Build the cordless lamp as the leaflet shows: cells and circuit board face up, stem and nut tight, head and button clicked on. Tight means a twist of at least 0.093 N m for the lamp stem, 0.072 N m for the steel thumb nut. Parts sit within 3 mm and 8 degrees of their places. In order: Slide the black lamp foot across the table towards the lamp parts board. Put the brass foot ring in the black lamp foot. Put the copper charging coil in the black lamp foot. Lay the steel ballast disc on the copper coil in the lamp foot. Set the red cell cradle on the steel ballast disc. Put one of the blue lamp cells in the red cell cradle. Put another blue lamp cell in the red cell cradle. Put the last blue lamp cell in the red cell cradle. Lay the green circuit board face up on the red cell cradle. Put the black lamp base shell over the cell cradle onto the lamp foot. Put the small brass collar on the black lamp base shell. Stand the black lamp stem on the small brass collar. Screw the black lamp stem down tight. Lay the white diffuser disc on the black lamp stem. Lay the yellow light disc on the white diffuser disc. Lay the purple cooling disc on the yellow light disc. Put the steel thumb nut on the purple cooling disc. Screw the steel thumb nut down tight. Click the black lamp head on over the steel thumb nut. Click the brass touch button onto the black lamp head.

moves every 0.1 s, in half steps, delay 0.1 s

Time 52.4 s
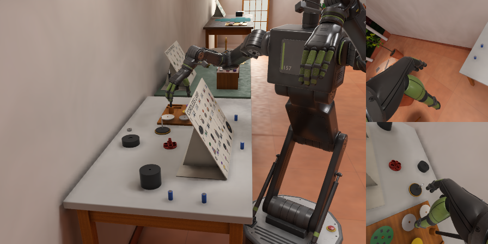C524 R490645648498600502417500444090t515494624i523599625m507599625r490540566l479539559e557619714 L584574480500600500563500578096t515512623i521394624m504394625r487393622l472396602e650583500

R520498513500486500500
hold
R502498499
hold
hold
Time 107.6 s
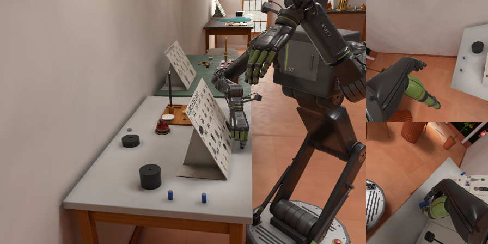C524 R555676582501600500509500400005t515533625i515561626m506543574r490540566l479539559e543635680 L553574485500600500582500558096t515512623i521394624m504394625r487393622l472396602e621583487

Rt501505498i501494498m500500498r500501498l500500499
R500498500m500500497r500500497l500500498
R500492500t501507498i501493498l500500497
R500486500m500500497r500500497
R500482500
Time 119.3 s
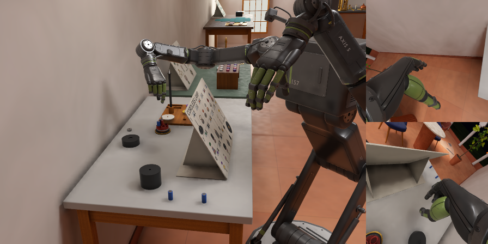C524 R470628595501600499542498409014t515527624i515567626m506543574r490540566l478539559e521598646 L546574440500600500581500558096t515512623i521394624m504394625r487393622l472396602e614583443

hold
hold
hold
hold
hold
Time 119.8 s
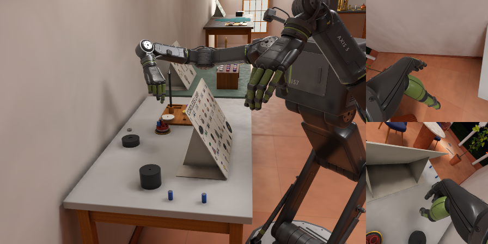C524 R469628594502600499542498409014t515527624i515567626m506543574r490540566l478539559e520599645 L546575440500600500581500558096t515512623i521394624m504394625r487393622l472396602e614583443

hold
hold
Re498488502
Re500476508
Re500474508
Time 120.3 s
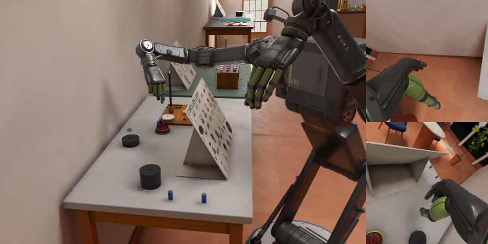C524 R469628595502600499542498409014t515527624i515567626m506543574r490540566l478539559e520598646 L546574441500600500581500558096t515512623i521394624m504394625r487393622l472396602e614583443

Re500476506
Re502478506
Re500482504
Re502482504
hold
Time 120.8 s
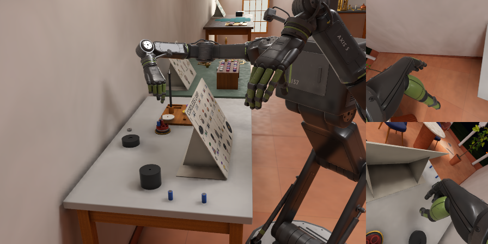C524 R469628595502600499542498409014t515527624i515567626m506543574r490540566l478539559e521591648 L546574441500600500581500558096t515512623i521394624m504394625r487393622l472396602e614583443

hold
hold
R507498470500512500500
R511498442500526500500
R513496425500534500500
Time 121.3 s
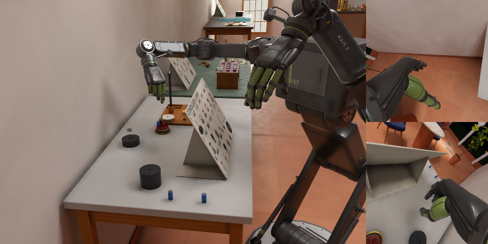C524 R470628593502600499538498408014t515527624i515567626m506543574r490540566l478539559e521590649 L546574441500600500581500558096t515512623i521394624m504394625r487393622l472396602e614583443

R512496420500538500500
R508496416500538500500
R502496418500538500500t500498500i500501500
R498496418498538502500
R496496420498536502500e481498471
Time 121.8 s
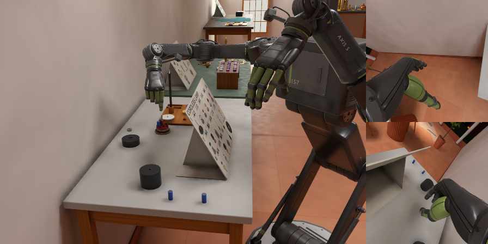C524 R471628572502600499506499400014t515526624i515568626m506543574r490540566l478539559e520591646 L546574440500600500581500558096t515512623i521394624m504394625r487393622l472396602e614583443

R492496420500536500500
R488494419500538500500
R488496419500538500500
R491496422500538502500
R499500422500538502500
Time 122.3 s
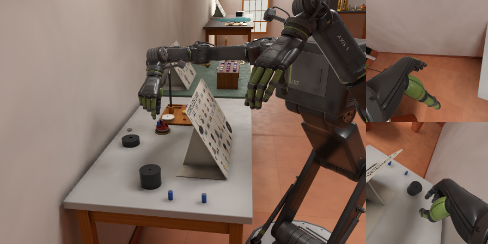C524 R468628550502600498472499404016t515525624i515568626m506543574r490540566l478539559e514591636 L546574441500600500581500558096t515512623i521394624m504394625r487393622l472396602e614583443

R505498422500538502500
R512498420500538500500
R516498421500538500500
R523498423500538500500
R531500423500538500500
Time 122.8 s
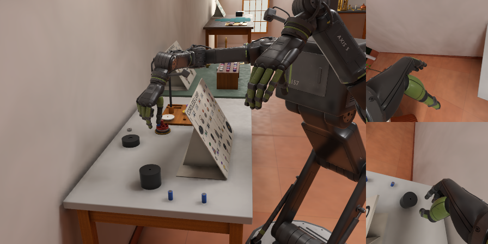C524 R469628529501600499441499419016t515525624i515568626m506543574r490540566l478539559e509592620 L546574440500600500581500558096t515512623i521394624m504394625r487393622l472396602e614583443

R533498423500538502500
R533498425500538502500
R531500427500538500500e500492410
R529506433500538500500
R527512441500538500500
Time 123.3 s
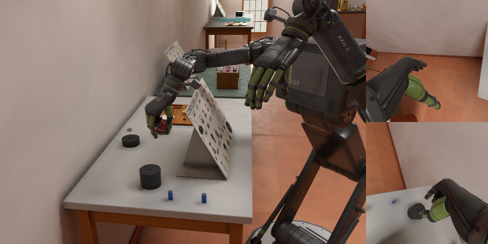C524 R477629508501600499417500445016t515525624i515568626m506543574r490540566l478539559e507591599 L546574440500600500581500558096t515512623i521394624m504394625r487393622l472396602e614583443

R524524451502538500500
R518536461502538500500 L502498502
R513548471500538500500
R511558480500536500500
R507566488500536500500
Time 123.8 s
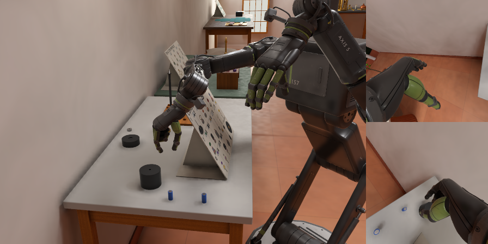C524 R482637495500600499403500477016t515525624i515568626m506543574r490540566l478539559e511594579 L546574440500600500581500558096t515512623i521394624m504394625r487393622l472396602e614583443

R504574496500536502500e524532457
R502580500500538500500e526532457
R502578502500538500500
R502576502502536500500
R502564502502530502500
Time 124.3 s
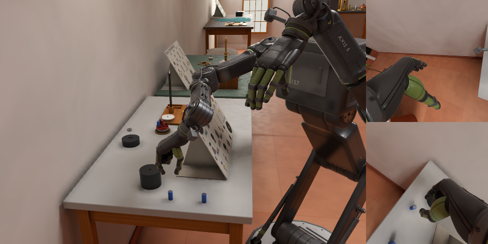C524 R483657493501600500401501512016t515525624i515568626m506543574r490540566l478539559e517603568 L546575440500600500581500558096t515512623i521394624m504394625r487393622l472396602e614583443

R502550502500522500500
R500528502500512500500
hold
hold
R502496504
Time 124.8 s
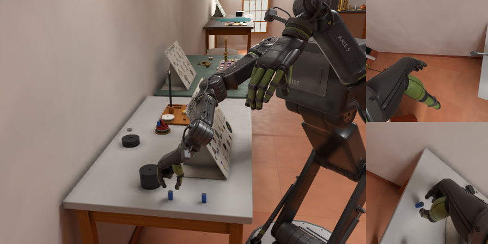C524 R483669493500600501404500529016t515525624i515568626m506543574r490540566l478539559e523609561 L546574440500600500581500558096t515512623i521394624m504394625r487393622l472396602e614583443

hold
hold
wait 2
R500498502
R498498504
hold
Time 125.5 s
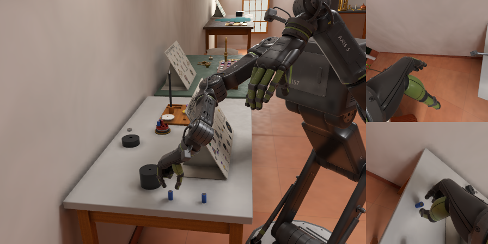C524 R482669493500600501404500529016t515525624i515568626m506543574r490540566l478539559e523609561 L546574440500600500581500558096t515512623i521394624m504394625r487393622l472396602e614583443

hold
R500498502
hold
R500506502
R500524504
R500534504
R502532502
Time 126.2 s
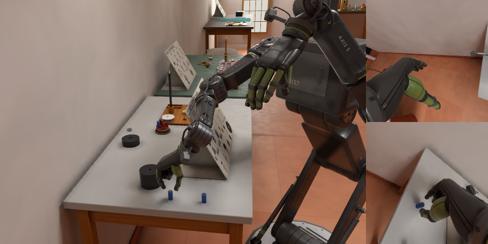C524 R482671493500600501404500529016t515525624i515568626m506543574r490540566l478539559e524610560 L546574440500600500581500558096t515512623i521394624m504394625r487393622l472396602e614583443

R502518502
R502506504
R502500504
hold
Rt500506500i500494500
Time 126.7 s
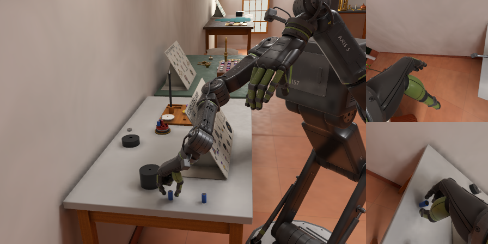C524 R482676493500600501404500529016t515525624i515568626m506543574r490540566l478539559e525612560 L546574440500600500581500558096t515512623i521394624m504394625r487393622l472396602e614583443

hold
Ri500493500
Rt500504500i500493500
Rt500504500i500493500
Rt500504500i501493500
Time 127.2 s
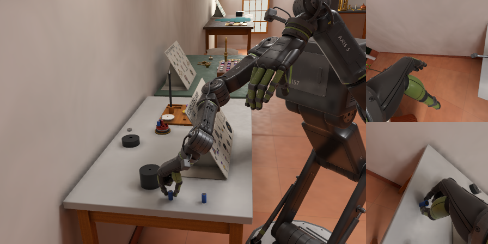C524 R482676493500600501404500529006t515531625i515560626m506543574r490540566l478539559e526612560 L546574440500600500581500558096t515512623i521394624m504394625r487393622l472396602e614583443

Rt501503499i501495498
Rt501505498i501493497m500500497r500500497l501500498
R500496502t501506498
R500490502i501495498m500500497r500500497l501500497
R502482502t500505499m500500497r500500497
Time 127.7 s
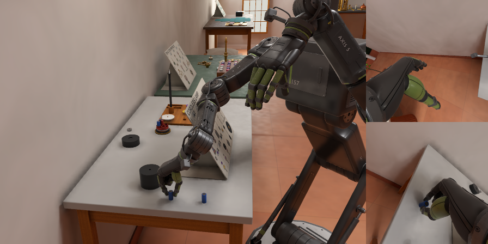C524 R482676493500600501404500529005t515531624i516558626m506544572r490540564l479539557e526612560 L546574440500600500581500558096t515512623i521394624m504394625r487393622l472396602e614583443

R502480502
R500484502m500500497r500501498l500501498
R500490502
hold
hold
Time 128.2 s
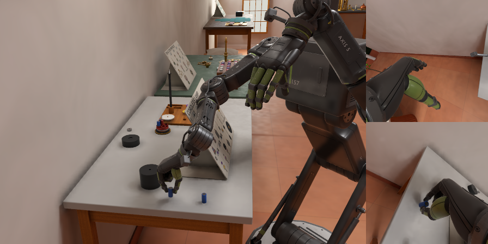C524 R482673493500600501404500529005t515531624i516558625m507544568r490541561l479540554e525611560 L546574440500600500581500558096t515512623i521394624m504394625r487393622l472396602e614583443

hold
R502464504500492500500e485480513
R502428502500482500500e471464527
R498400502500474500500e464452534
R500390502500468500500
R498382504500466500500t501506499i500496499r500501499
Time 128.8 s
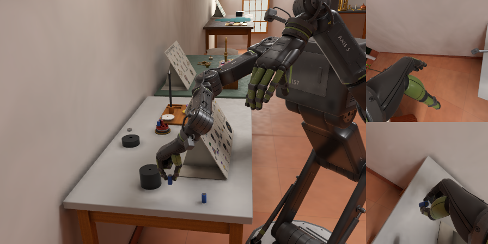C524 R482657493500600501401500514005t515531624i516558625m507544568r490541561l479540554e519604565 L546574440500600500581500558096t515512623i521394624m504394625r487393622l472396602e614583443

R500386508500466500500
R501396522502464500500
R500410540502462500500e471460565
R499434568500462498500e468470591
R498456590500462498500e471482613
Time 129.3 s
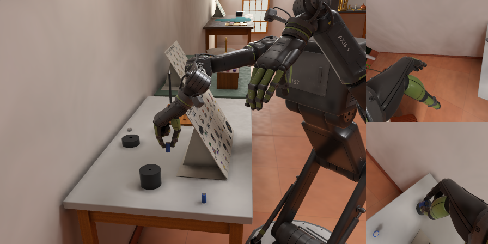C524 R482630499499600501402499481005t515532625i516559626m507544568r490542560l479540554e511592578 L546574440500600500581500558096t515512623i521394624m504394625r487393622l472396602e614583443

R493482610502464498500
R489490616500466500500
R489498618500466498500
R491500618502466498500
R489500616502466500500
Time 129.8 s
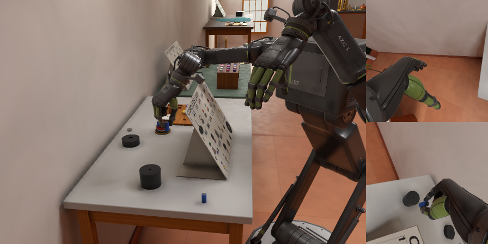C524 R479626528499600502414500450005t515532625i516559626m507544568r490542560l479540554e507591612 L546574440500600500581500558096t515512623i521394624m504394625r487393622l472396602e614583443

R489500614502468500500e537492618
R493498612500468498500e545482612
R495498610500466498500
R497498612502466498500
R497498614502466500500
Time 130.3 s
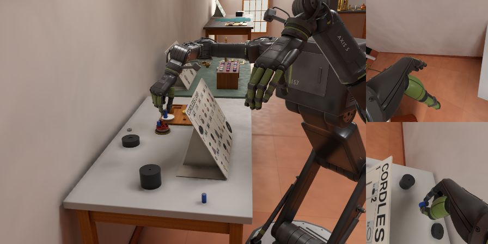C524 R477627558498600502433501426005t515532625i516559626m507544568r490542560l479540554e518588644 L546574440500600500581500558096t515512623i521394624m504394625r487393622l472396602e614583443

R497496614502466500500
R497496614502466498500
R495494612502466498500
R495494612502466500500
R495498612502466500500
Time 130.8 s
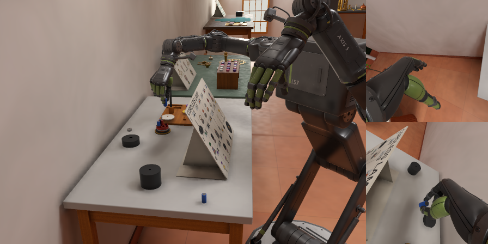C524 R475626589498600503459502409005t515532625i516559626m507544568r490542560l479540554e534583663 L546574441500600500581500558096t515512623i521394624m504394625r487393622l472396602e614583443

R495502612502466498500
R491504612502466498500
R491506612502464500500
R491516604502464500500
R494530592502462500500
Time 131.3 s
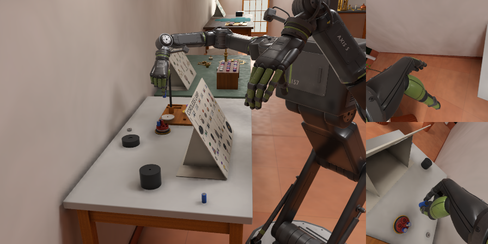C524 R472628619497600503489503401005t515532625i516559626m507544568r490542560l479540554e542581669 L546574441500600500581500558096t515512623i521394624m504394625r487393622l472396602e614583443

R495554568504460498500
R496578546504460498500
R499596524504462500500
R504600508502466500500
R504584502502474500500
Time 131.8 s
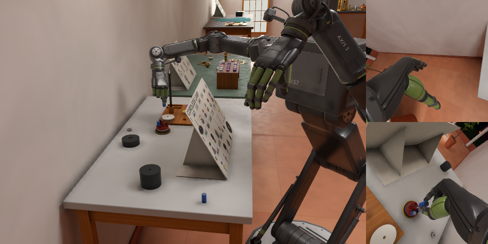C524 R470647633497600504524504403005t515532625i516559626m507544568r490542560l479540554e536584664 L546574440500600500581500558096t515512623i521394624m504394625r487393622l472396602e614583443

R504562500502482500500
R504532500502490500500
hold
hold
hold
hold
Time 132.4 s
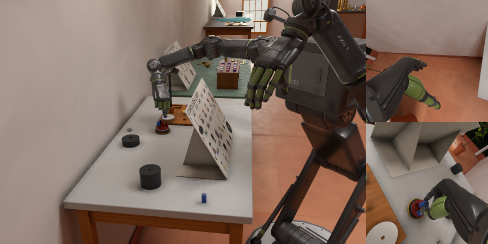C524 R471659634497600505535505406005t515532625i516559626m507544568r490542560l479540554e531589660 L546574440500600500581500558096t515512623i521394624m504394625r487393622l472396602e614583443

hold
R502496498
R502496496
hold
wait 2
R506512500496500500500
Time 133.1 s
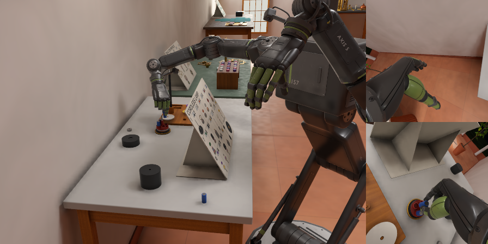C524 R471659633497600505535505406005t515532625i516559626m507544568r490542560l479540554e531589660 L546574440500600500581500558096t515512623i521394624m504394625r487393622l472396602e614583443

R508528502494500500500
R508536502
R504532502
R502522498
R502510496
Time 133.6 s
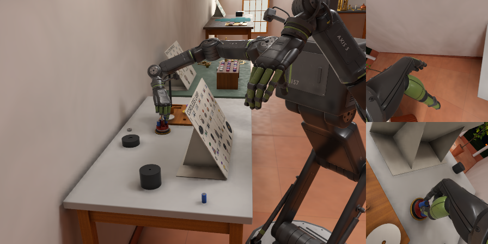C524 R471667633498600502535503406005t515532625i516559626m507544568r490542560l479540554e529591658 L546574441500600500581500558096t515512623i521394624m504394625r487393622l472396602e614583443

R504506498
R504506500e496498496
R502508500e492500492
R500506500
R502504500498500500500
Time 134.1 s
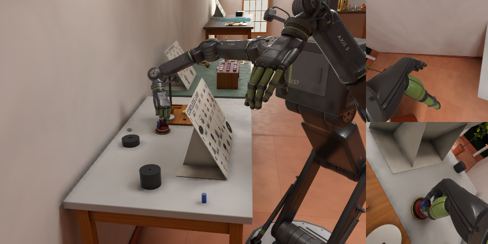C524 R471670633498600502535503406005t515532625i516559626m507544568r490542560l479540554e528592657 L546574441500600500581500558096t515512623i521394624m504394625r487393622l472396602e614583443

hold
hold
hold
Rt500503499i500497499
Rt499500500i500499500
Rt500498500i500502500
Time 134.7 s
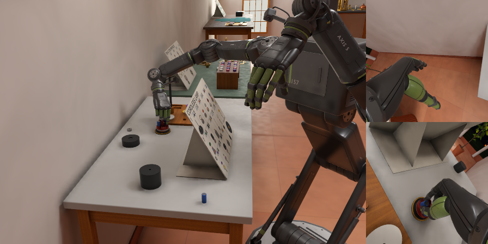C524 R471670633498600501535502406005t515531625i516559626m507544568r490542560l479540554e528592657 L546574441500600500581500558096t515512623i521394624m504394625r487393622l472396602e614583443

Rt500496500i499504500
Rt500493500i499509500m500500502r500499502l500500501
Rt500496500i499507500r500500502l500499502
Rt500499500m500500502r500500502l501498503
Rm500500503r500500502l501499503
